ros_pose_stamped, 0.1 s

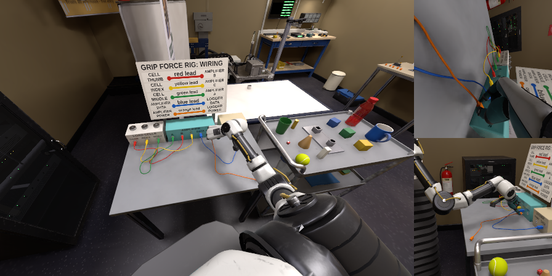R 562 -366 52, 56 -21 -80, 35 94 0, 0, tips 15 37 124, 16 58 126, 7 45 63, -10 42 56, -22 42 51. Base. Camera 68 -46 650, 61 -35 -71, -50 -87 0
pose: {position: {x: 0.5622, y: -0.3655, z: 0.0521}, orientation: {x: 0.166, y: 0.935, z: -0.056, w: 0.308}}
gripper: {position: 0.0000}
thumb: {thumb_x: 0.0151, thumb_y: 0.0368, thumb_z: 0.1243}
index: {index_x: 0.0158, index_y: 0.0580, index_z: 0.1256}
middle: {middle_x: 0.0065, middle_y: 0.0450, middle_z: 0.0630}
ring: {ring_x: -0.0100, ring_y: 0.0420, ring_z: 0.0563}
little: {little_x: -0.0216, little_y: 0.0418, little_z: 0.0509}
base: {forward: 0.0000, left: 0.0000, turn_left: 0.000}

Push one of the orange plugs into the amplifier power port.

pose: {position: {x: 0.5765, y: -0.3695, z: 0.0461}, orientation: {x: 0.164, y: 0.935, z: -0.056, w: 0.308}}
thumb: {thumb_x: 0.0172, thumb_y: 0.0538, thumb_z: 0.1183}
index: {index_x: 0.0189, index_y: 0.0406, index_z: 0.1186}
middle: {middle_x: 0.0065, middle_y: 0.0450, middle_z: 0.0628}
ring: {ring_x: -0.0100, ring_y: 0.0419, ring_z: 0.0565}
little: {little_x: -0.0213, little_y: 0.0418, little_z: 0.0507}
base: {forward: 0.0000, left: 0.0001, turn_left: 0.000}
